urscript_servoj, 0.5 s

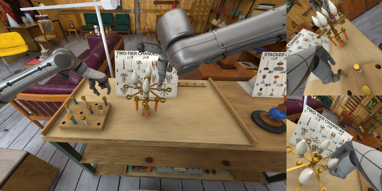R joints 113 55 -90 133 76 -83 114, 548 -58 1062, -1 2 -100, 99 -17 -1, 26, tips 15 31 134, 25 74 135, 6 71 135, -11 46 60. L joints 49 68 -34 116 101 -71 -22, 582 246 938, 0 0 -100, -26 97 0, 21, tips 14 -25 135, 16 -78 136, 7 -47 80, -11 -44 71. Torso joints 629. Base. Camera 138 5 1334, 74 3 -67, 4 -100 0
servoj([1.9742, 0.9629, -1.5621, 2.3298, 1.3266, -1.4485, 1.9899]) # right
rq_move(192) # right
set_thumb([0.015, 0.031, 0.134]) # right
set_index([0.025, 0.074, 0.135]) # right
set_middle([0.006, 0.071, 0.135]) # right
set_ring([-0.011, 0.046, 0.060]) # right
servoj([0.8638, 1.1920, -0.5941, 2.0198, 1.7588, -1.2478, -0.3891]) # left
rq_move(203) # left
set_thumb([0.014, -0.025, 0.135]) # left
set_index([0.016, -0.078, 0.136]) # left
set_middle([0.007, -0.047, 0.080]) # left
set_ring([-0.011, -0.044, 0.071]) # left
set_torso([0.629])
set_base([0.000, 0.000, 0.0000])

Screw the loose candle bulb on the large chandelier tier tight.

servoj([2.1282, 0.7403, -1.6538, 2.1177, 1.7342, -1.7122, 2.6297]) # right
rq_move(223) # right
set_thumb([0.015, 0.030, 0.134]) # right
set_ring([-0.011, 0.046, 0.061]) # right
servoj([0.8658, 1.1915, -0.5941, 2.0205, 1.7589, -1.2485, -0.3868]) # left
set_index([0.016, -0.077, 0.136]) # left
set_middle([0.007, -0.047, 0.079]) # left
set_torso([0.628])
